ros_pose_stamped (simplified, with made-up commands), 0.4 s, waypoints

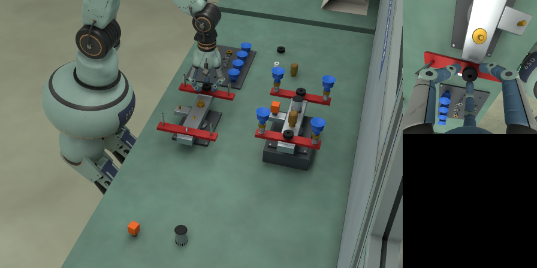R 346 -12 97, 0 0 -100, -96 27 0, 40, tips 0 -27 147, 24 14 147, -25 14 147. Base. Camera 780 -1466 1230, -22 71 -66, 96 29 -1
pose: {position: {x: 0.3463, y: -0.0116, z: 0.0965}, orientation: {x: 0.604, y: -0.797, z: -0.001, w: 0.002}}
gripper: {position: 0.0398}
thumb: {thumb_x: 0.0000, thumb_y: -0.0274, thumb_z: 0.1466}
index: {index_x: 0.0245, index_y: 0.0139, index_z: 0.1468}
middle: {middle_x: -0.0246, middle_y: 0.0139, middle_z: 0.1470}
base: {forward: 0.0000, left: 0.0000, turn_left: 0.000}

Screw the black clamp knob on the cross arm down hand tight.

pose: {position: {x: 0.3464, y: -0.0114, z: 0.0964}, orientation: {x: 0.602, y: -0.798, z: -0.001, w: 0.002}}
gripper: {position: 0.0286}
thumb: {thumb_x: 0.0000, thumb_y: -0.0224, thumb_z: 0.1466}
index: {index_x: 0.0194, index_y: 0.0109, index_z: 0.1468}
middle: {middle_x: -0.0196, middle_y: 0.0109, middle_z: 0.1470}
base: {forward: -0.0001, left: 0.0001, turn_left: 0.000}
